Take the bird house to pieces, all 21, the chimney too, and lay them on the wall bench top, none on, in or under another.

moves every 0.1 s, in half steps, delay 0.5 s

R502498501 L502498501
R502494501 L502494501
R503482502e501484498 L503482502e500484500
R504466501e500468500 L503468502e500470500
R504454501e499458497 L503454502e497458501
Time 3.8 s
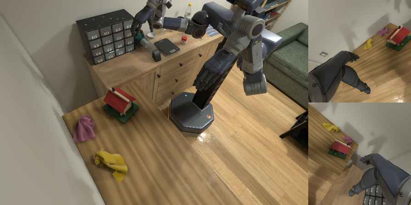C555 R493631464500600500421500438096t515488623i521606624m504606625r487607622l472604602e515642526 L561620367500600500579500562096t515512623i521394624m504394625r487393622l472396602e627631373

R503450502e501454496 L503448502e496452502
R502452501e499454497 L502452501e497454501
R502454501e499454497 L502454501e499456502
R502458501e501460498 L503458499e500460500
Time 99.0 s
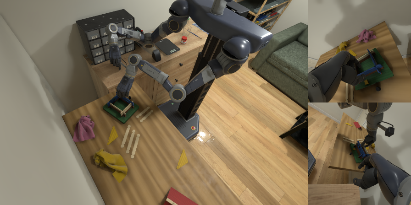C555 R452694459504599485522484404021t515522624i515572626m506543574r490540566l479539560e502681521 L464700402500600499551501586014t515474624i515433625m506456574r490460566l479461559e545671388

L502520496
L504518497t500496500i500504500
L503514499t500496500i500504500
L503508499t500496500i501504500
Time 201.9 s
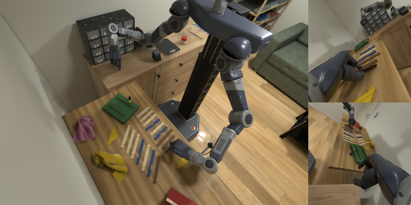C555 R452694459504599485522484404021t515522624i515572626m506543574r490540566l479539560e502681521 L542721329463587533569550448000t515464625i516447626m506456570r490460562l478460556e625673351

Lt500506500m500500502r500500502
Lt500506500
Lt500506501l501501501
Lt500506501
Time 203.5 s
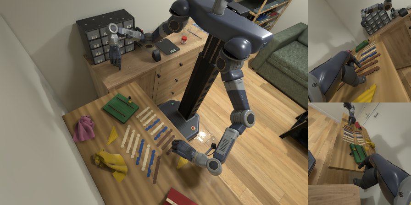C555 R452693459504599485522484404021t515522624i515572626m506543574r490540566l479539560e502681521 L545717327462587533569550448019t515479625i515433625m507456574r490460566l479461559e627671351

L514438512e518484500
L513456509e513488500
L511472508
L508486506
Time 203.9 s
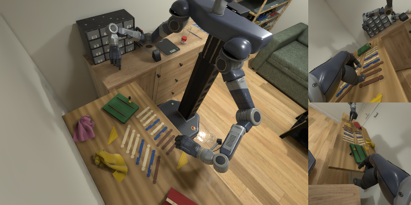C555 R452693459504599485522484404021t515522624i515572626m506543574r490540566l479539560e502681521 L547703329463587532569549448014t515474625i515433625m507456574r490460566l479461559e634667351

hold
hold
hold
hold
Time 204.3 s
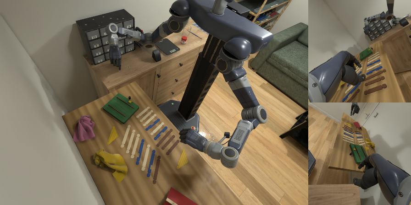C555 R452693459504599485522484404021t515522624i515572626m506543574r490540566l479539560e501681521 L550689331463587533569549448014t515474625i515433625m507456574r490460566l479461559e639664351

hold
hold
hold
hold
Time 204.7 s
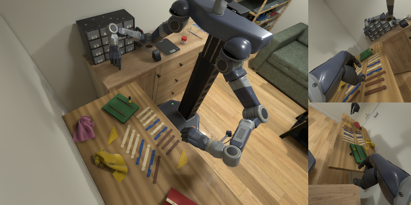C555 R452693459504599485522484404021t515522624i515572626m506543574r490540566l479539560e501681521 L551688331462587533569550448014t515474625i515433625m507456574r490460566l479461559e639663352

hold
hold
hold
hold
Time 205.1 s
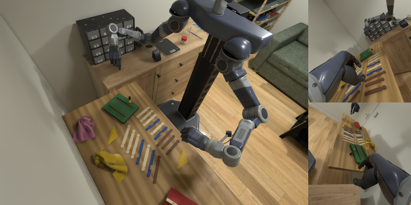C555 R452693459504599485522484404021t515522624i515572626m506543574r490540566l479539560e501681521 L551688331462587533569550448014t515474625i515433625m507456574r490460566l479461559e639664352

hold
hold
hold
hold
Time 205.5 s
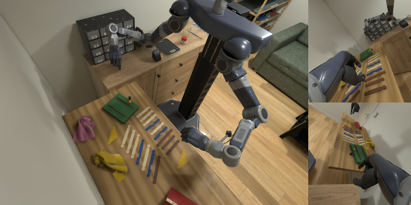C555 R452693459504599485522484404021t515522624i515572626m506543574r490540566l479539560e501681521 L551688331462587533569550448014t515474625i515433625m507456574r490460566l479461559e639664352

done
